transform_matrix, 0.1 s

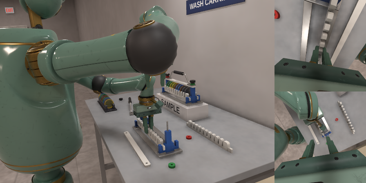R 383 -238 279, 13 27 -95, 90 -43 0, 40. L 413 -118 49, 0 0 -100, -99 16 0, 12. Base. Camera -13 -845 434, 46 86 -24, 87 -48 -8
right matrix: 0.408 0.904 0.126 0.383 0.863 -0.427 0.268 -0.238 0.297 0.000 -0.955 0.279; gripper: 0.040
left matrix: -0.158 -0.987 -0.005 0.413 -0.987 0.158 -0.002 -0.118 0.002 0.005 -1.000 0.049; gripper: 0.012
base: 0.000 0.000 0.000

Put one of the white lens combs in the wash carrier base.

right matrix: 0.375 0.922 0.096 0.416 0.890 -0.387 0.241 -0.239 0.259 -0.005 -0.966 0.252
left matrix: -0.158 -0.987 -0.008 0.414 -0.987 0.158 0.003 -0.118 -0.002 0.009 -1.000 0.059; gripper: 0.025
